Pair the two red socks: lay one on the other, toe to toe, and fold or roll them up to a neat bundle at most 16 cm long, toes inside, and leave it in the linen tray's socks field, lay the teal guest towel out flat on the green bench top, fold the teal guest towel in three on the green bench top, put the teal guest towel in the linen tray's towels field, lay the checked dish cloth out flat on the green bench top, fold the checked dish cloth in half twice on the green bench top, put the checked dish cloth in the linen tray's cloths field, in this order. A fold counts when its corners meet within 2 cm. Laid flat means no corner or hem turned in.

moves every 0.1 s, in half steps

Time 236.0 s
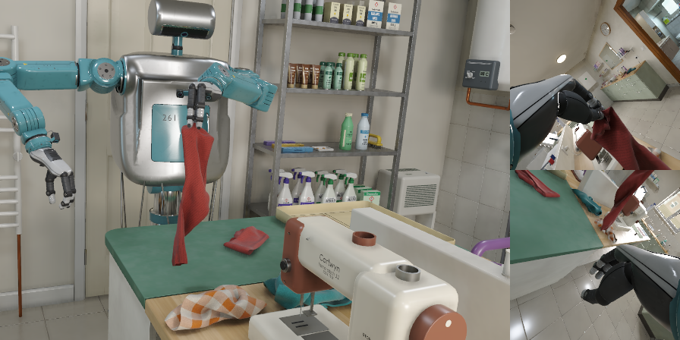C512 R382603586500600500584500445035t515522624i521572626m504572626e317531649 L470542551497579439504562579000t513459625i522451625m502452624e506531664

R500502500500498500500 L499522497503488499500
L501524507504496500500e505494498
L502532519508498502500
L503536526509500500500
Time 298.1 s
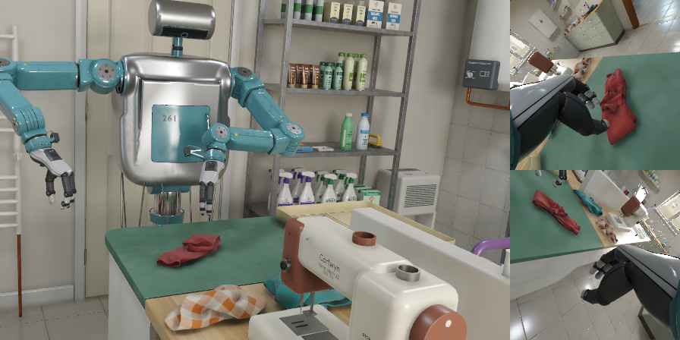C512 R382603586500600500584500446035t515522624i521572626m504572626e317531649 L474612620500600495496505600038t515480624i521427625m504426625e534567689

L496532505504500500500
L496536507
L500536509503500499500
L501536507504500500500
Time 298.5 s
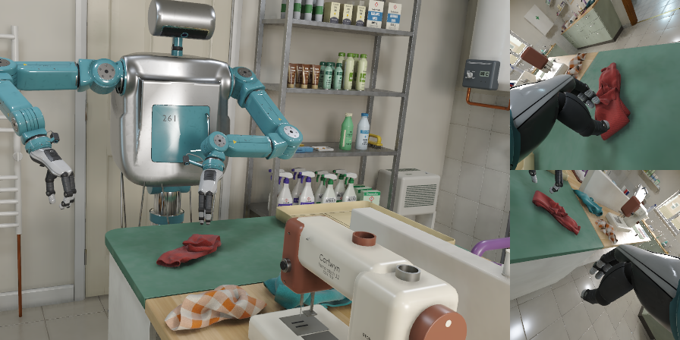C512 R382603586500600500584500446035t515522624i521572626m504572626e317531649 L474620621501600498496502600040t515481624i521426625m504425625e533570691

L498538508
L500536509504502502500e499508506
L502532510
L502520505503500499500
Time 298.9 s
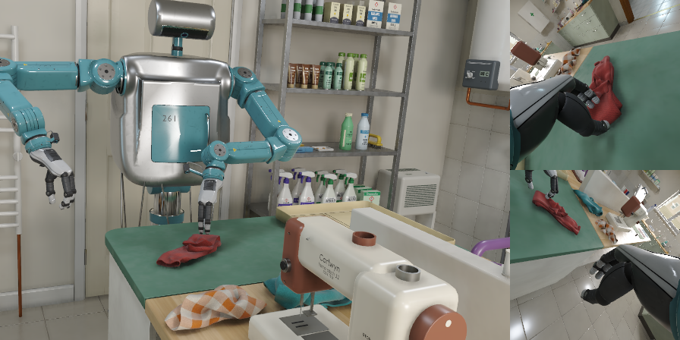C512 R382603586500600500584500446035t515522624i521572626m504572626e317531649 L474627623500600500497500600040t515481624i521425625m504425625e532573692

hold
L500500500500500500500
L500500500
hold
L500502500
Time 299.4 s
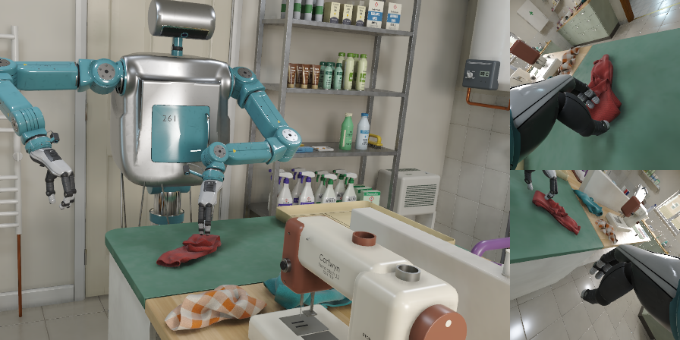C512 R382603586500600500584500446035t515522624i521572626m504572626e317531649 L474627623500600501497499600040t515481624i521425625m504425625e532573692

L498512499
L498524499
L496528500
L495526502497502501500
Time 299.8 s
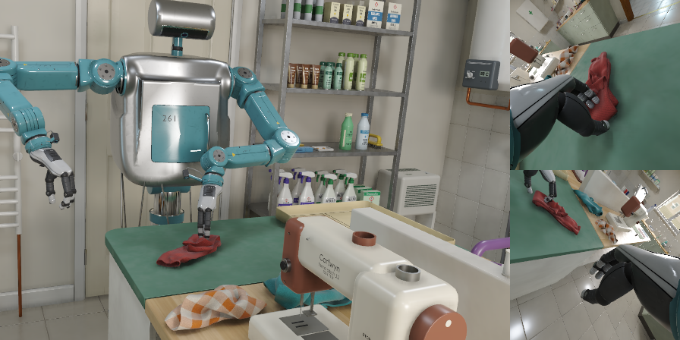C512 R382603586500600500584500446035t515522624i521572626m504572626e317531649 L474631623500600501497499600040t515481624i521426625m504425625e531575693

L496516503
L500506500500500500500
hold
hold
